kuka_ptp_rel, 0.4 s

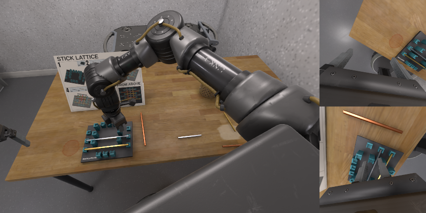R joints 94 -2 -117 86 -63 5 74, 502 -14 82, 1 0 -100, -97 -24 -1, 30. L joints 96 47 -100 99 -84 3 141, 520 361 174, 0 0 -100, 0 -100 0, 110. Torso joints 734. Base. Head -26 52. Camera 117 -33 663, 55 -27 -79, -44 -90 0

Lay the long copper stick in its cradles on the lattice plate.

R: PTP_REL {A1 1.60, A2 3.97, A3 -2.88, A4 4.69, A5 2.74, A6 -0.43, A7 -16.37}
